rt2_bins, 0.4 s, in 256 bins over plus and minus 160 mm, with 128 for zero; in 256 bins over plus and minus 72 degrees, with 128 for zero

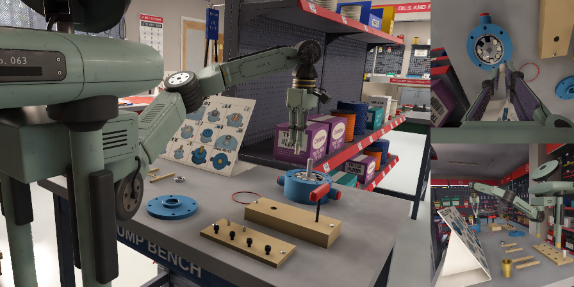R 764 -173 185, -1 0 -100, -99 15 1, 11. Base. Camera -161 -561 399, 78 58 -24, 61 -79 3

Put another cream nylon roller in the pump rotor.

0 151 86 103 129 128 141 255 128 128 128
